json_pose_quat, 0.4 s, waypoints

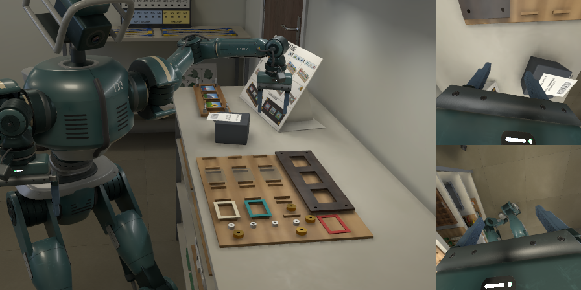R 319 -273 939, 0 0 -100, -44 -90 0, 110. L 126 625 932, -1 0 -100, -71 -70 1, 72. Base. Camera 1317 -582 1513, -71 58 -39, 63 78 3
{"right": {"position": [0.319, -0.273, 0.939], "rotation": [0.001, 0.975, -0.224, 0.000], "gripper": 0.110}, "left": {"position": [0.126, 0.625, 0.932], "rotation": [0.002, 0.922, -0.387, -0.003], "gripper": 0.072}, "base": [0.000, 0.000, 0.000]}

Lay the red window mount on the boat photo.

{"right": {"position": [0.320, -0.273, 0.939]}, "left": {"position": [0.271, 0.555, 0.930], "rotation": [0.001, 0.941, -0.339, -0.001]}}
